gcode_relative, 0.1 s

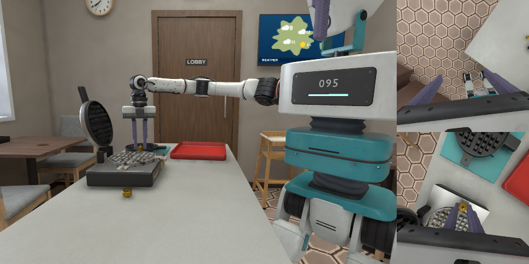R 406 -609 90, 1 0 -100, -91 41 0, 25. L 475 157 387, 0 0 -100, 0 -100 0, 128. Base. Camera 829 217 290, -67 -73 -15, -74 67 1

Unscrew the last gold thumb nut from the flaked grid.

T1 G91 G1 X0.0 Y0.0 Z0.0 A0.0 B0.1 C8.7 S0.0
